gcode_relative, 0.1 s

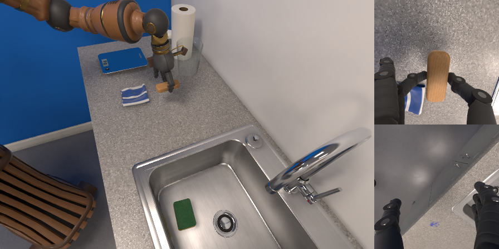R 700 -237 1136, 0 0 -100, 0 100 0, 126, tips 0 -75 145, 23 74 147, 0 74 147, -23 74 147. L 524 526 1004, 14 1 -99, 71 -70 9, 31, tips 0 26 145, 23 -83 143, 0 -23 146, -23 -83 144. Camera 766 7 1507, -16 58 -80, 93 35 6

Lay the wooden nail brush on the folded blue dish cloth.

T2 G91 G1 X-22.0 Y-3.8 Z0.6 A0.1 B0.0 C-1.3 S16.2
